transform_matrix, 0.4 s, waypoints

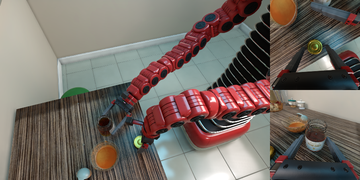R 867 123 788, 81 46 -35, 50 -87 1, 80. L 742 229 775, 19 -9 -98, -46 -89 0, 76. Camera 833 452 1488, -16 -56 -81, -96 29 -1
right matrix: 0.301 0.498 0.813 0.867 0.182 -0.867 0.464 0.123 0.936 0.008 -0.352 0.788; gripper: 0.080
left matrix: 0.870 -0.456 0.188 0.742 -0.446 -0.890 -0.093 0.229 0.210 -0.003 -0.978 0.775; gripper: 0.076

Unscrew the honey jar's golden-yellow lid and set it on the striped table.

right matrix: 0.294 0.499 0.815 0.799 0.168 -0.867 0.470 0.083 0.941 -0.002 -0.339 0.821
left matrix: 0.870 -0.456 0.187 0.728 -0.446 -0.890 -0.093 0.237 0.209 -0.002 -0.978 0.843
